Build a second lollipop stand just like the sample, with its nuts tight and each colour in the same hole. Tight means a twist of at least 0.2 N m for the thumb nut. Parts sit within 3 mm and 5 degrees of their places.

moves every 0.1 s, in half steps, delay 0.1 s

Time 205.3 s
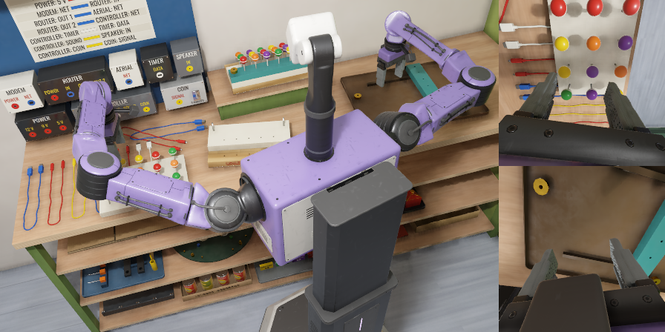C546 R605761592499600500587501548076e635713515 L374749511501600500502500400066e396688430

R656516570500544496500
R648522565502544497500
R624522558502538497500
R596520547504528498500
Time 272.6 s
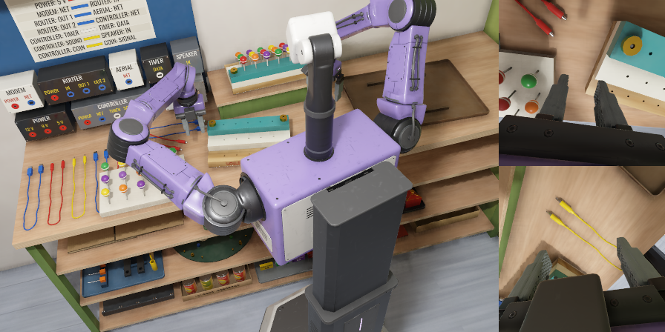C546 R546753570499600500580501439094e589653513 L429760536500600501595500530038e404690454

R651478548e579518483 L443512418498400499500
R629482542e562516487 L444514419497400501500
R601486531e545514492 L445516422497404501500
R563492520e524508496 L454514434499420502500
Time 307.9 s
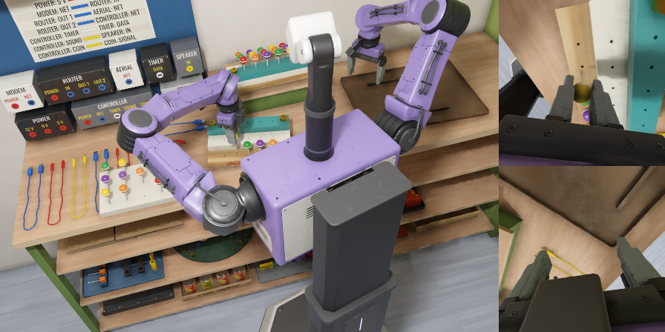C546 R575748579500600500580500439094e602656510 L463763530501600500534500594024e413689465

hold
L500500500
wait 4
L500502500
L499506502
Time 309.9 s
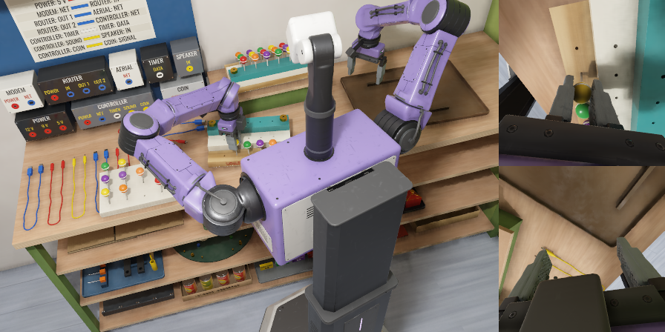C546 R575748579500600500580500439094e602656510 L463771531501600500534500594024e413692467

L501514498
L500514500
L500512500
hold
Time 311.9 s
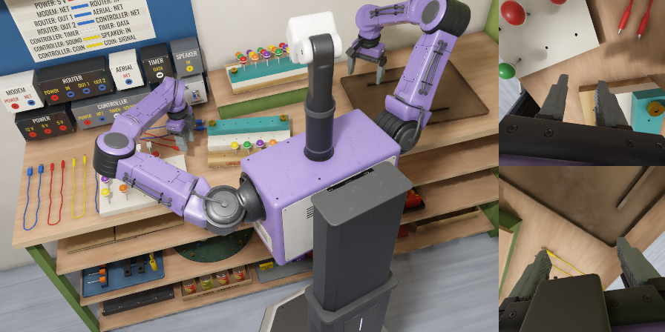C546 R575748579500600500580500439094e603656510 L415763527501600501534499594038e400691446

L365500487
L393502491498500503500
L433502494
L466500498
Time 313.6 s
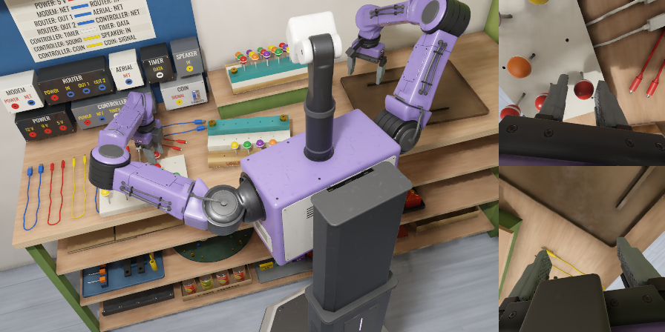C546 R575748579500600500580500439094e602656510 L397773525499600500534500594038e398696444

hold
hold
hold
L500500500500500500482
hold
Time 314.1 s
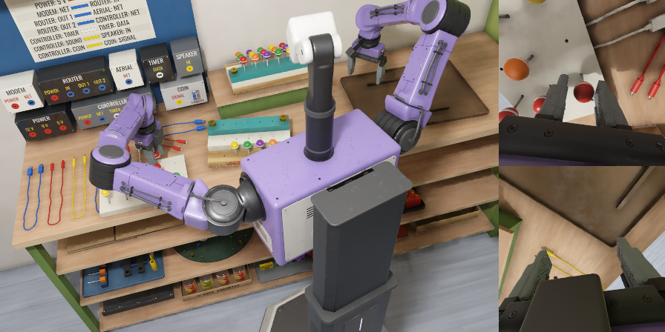C546 R575748579500600500580500439094e602656510 L397773525499600500534500594038e397697444

hold
hold
L500488500
L500470500500500500494
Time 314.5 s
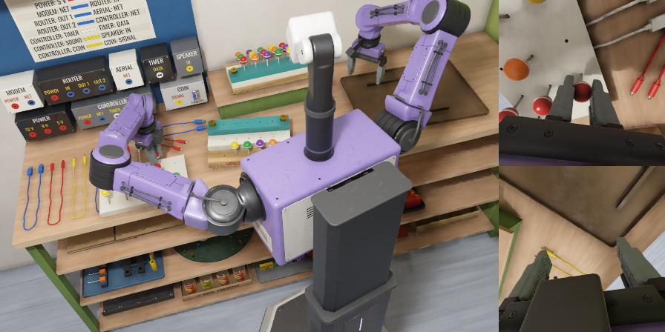C546 R575748579500600500580500439094e602656510 L397773525499600500534500594025e398696444

L500452500
L501444498
L501452498
L501470498
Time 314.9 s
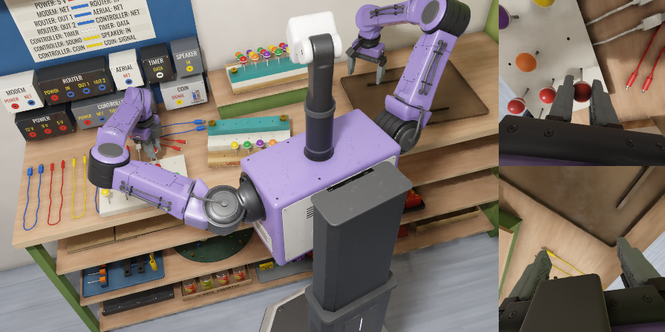C546 R575748579500600500580500439094e602656510 L397765525499600500534500594025e398693443

L500486500
hold
hold
hold
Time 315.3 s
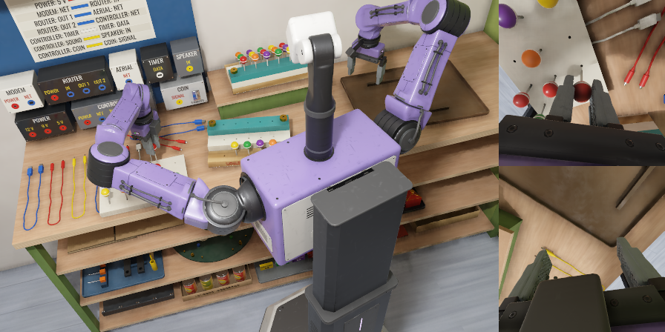C546 R575748579500600500580500439094e602656510 L397763525499600500534500594025e398692443

L509476501
L525456501
L562448505501500498500
L601456508
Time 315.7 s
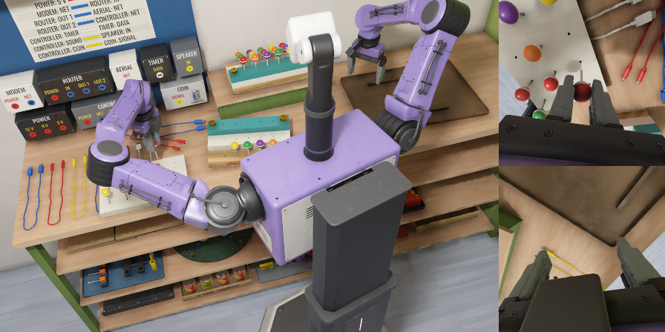C546 R575748579500600500580500439094e602656510 L403757526500600501534500594025e399690442

L631466512
L645474512
L651478513
L651478513501500498500
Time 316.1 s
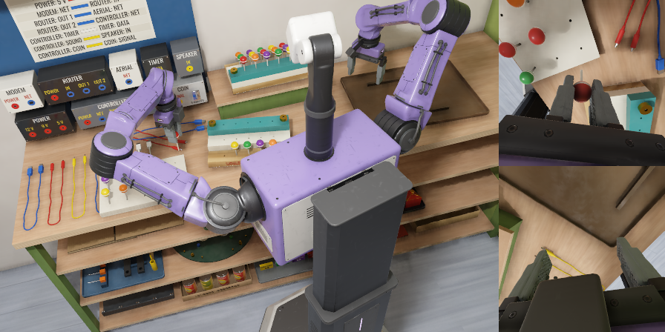C546 R575749579500600500580500439094e602656510 L423753528499600500534500594025e402686447

L650484515
L644494514
L620524511
L587554507
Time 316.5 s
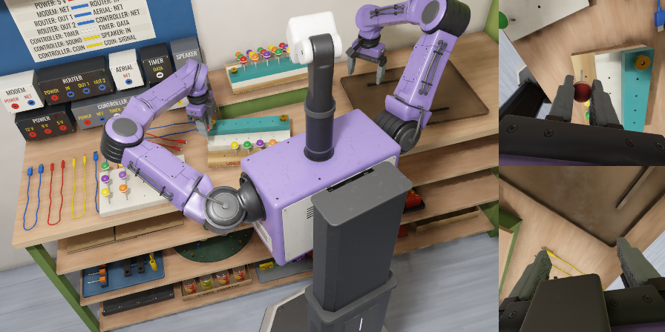C546 R575748579500600500580500439094e602656510 L447752530499600501534500594025e408684456

L549568504
L522566502
L507544500
L503524499501500498500
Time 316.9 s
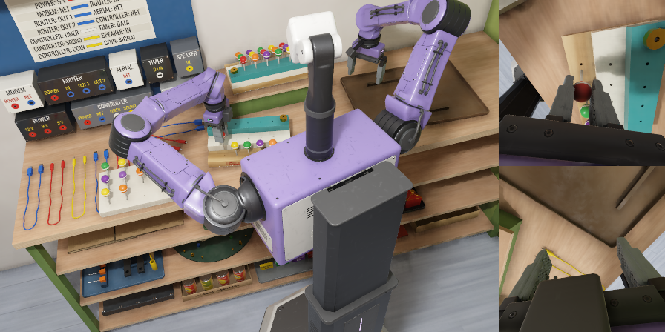C546 R575748579500600500580500439094e602656510 L453762531500600501534499594025e410688461

hold
hold
hold
hold
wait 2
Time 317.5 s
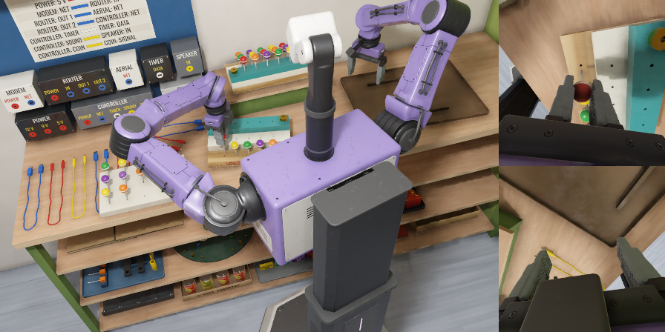C546 R575748579500600500580500439094e602656510 L454763531501600501534499594025e409689461

hold
L498500499
L496504500
L491508499
L493512500
L496514500
L498514499
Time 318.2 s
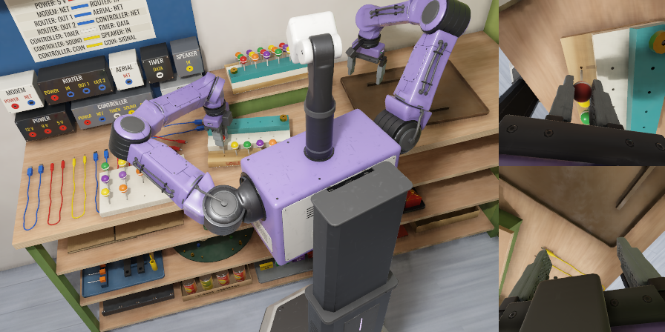C546 R575748579500600500580500439094e602656510 L452765531501600501534499594025e409690461

L500514500
L500514500
L500514500
L500514500
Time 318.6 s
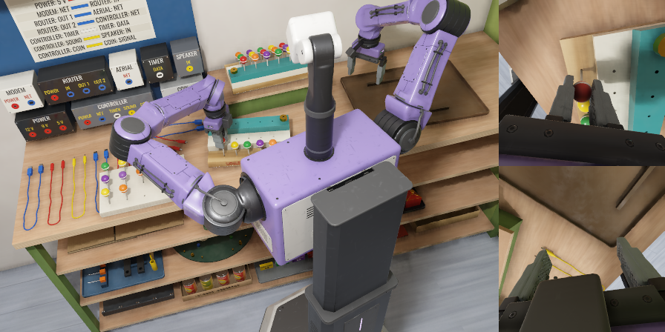C546 R575748579500600500580500439094e602656510 L452767531501600501534499594025e409691461

L501516498
L501516498
L501516498
L500514500
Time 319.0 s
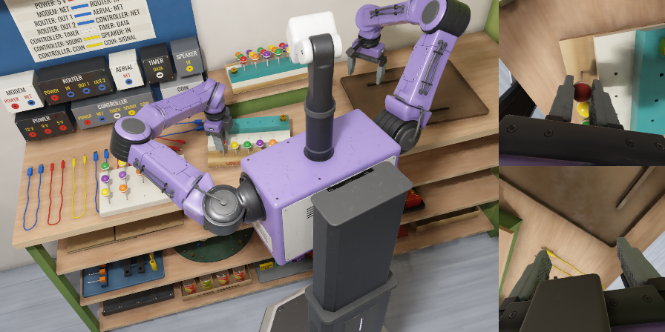C546 R575748579500600500580500439094e602656510 L453770531501600501534499594025e409692461

L498514499
L498514499
L498512499
hold
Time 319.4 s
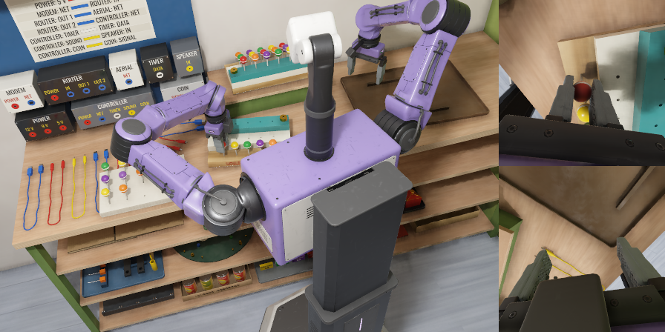C546 R575748579500600500580500439094e602656510 L452772531501600501534499594025e408693462

hold
hold
hold
L500500500499500502515
L500500500499500502514
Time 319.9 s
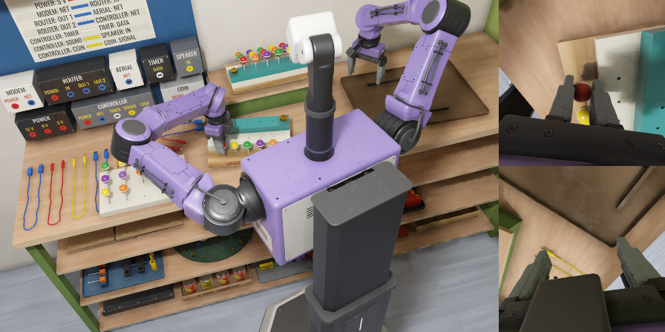C546 R575748579500600500580500439094e602656510 L452773531501600501534499594025e408693462

hold
hold
L500486500
L498458499
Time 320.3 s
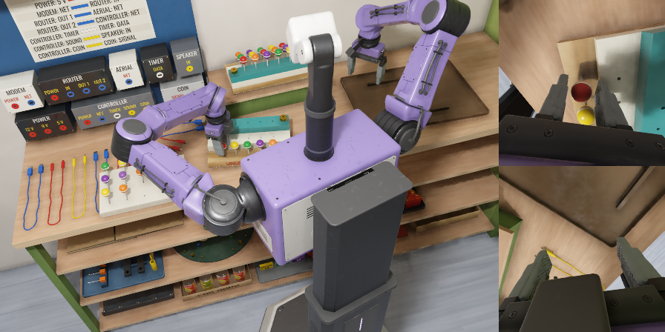C546 R575748579500600500580500439094e602656510 L452773531500600501534499594039e409693462

L483440485
L454440460
L422458433
L394478409
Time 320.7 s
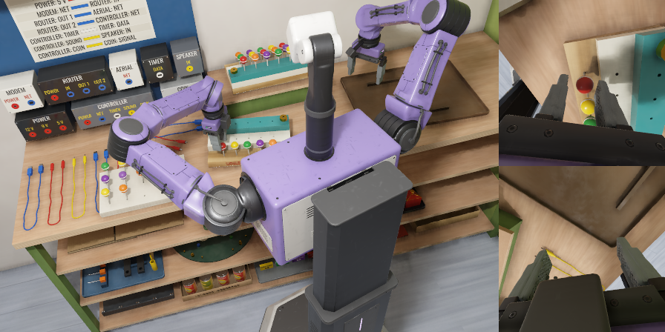C546 R575749579500600500580500439094e603656510 L446763526500600501534499594039e405689454

L377494394
L370502387497500501500
L379504395
L400504410
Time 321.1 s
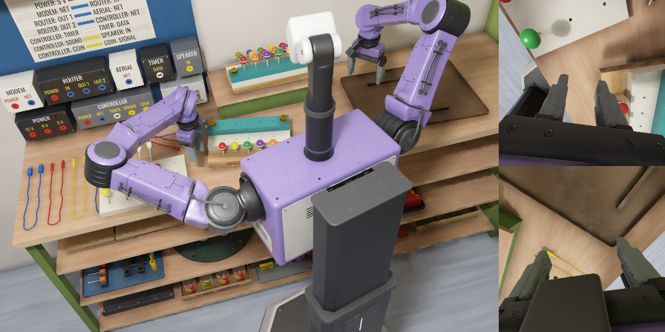C546 R575748579500600500580500439094e603656510 L426763508500600501534499594039e396691431

L428504437
L461504464
L483502485
hold
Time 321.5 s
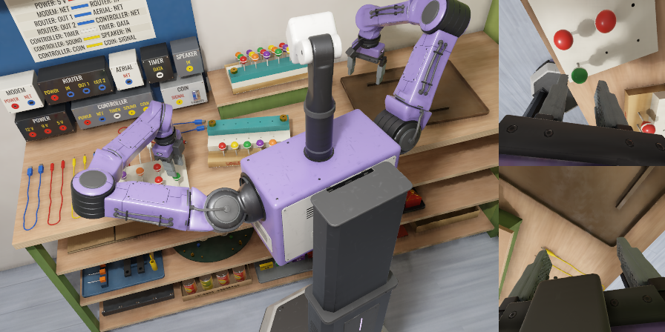C546 R575748579500600500580500439094e603656510 L417763501500600501534499594039e394694420

hold
hold
hold
L499516497
L498530496
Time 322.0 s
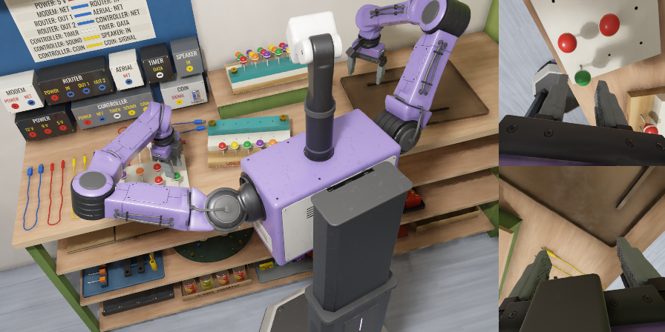C546 R575748579500600500580500439094e602656510 L417763500500600500534500594039e394694420

L498542496
L498542499
L498540499
L500536500
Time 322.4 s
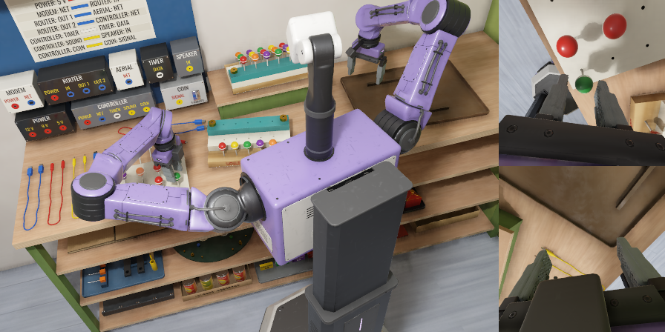C546 R575748579500600500580500439094e602656510 L416770500500600500534500594039e393696421

L501524498
hold
hold
hold
